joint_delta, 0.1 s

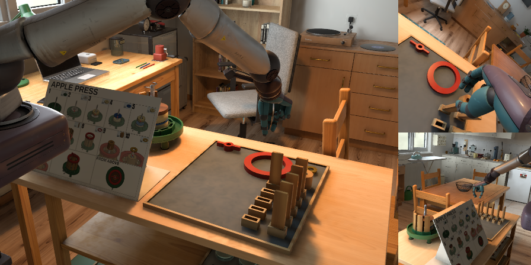R joints 65 67 40 69 -19 24 -37, 587 -394 198, 0 0 -100, 100 -7 0, 24, tips 15 27 124, 23 66 126, 6 66 126, -9 40 66, -21 39 59. Torso joints 841. Base. Camera -425 -663 651, 82 39 -41, 43 -90 1

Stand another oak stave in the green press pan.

R523566533419492553421501t500500500i500500500m500501500r500500500l500500500 B500500500
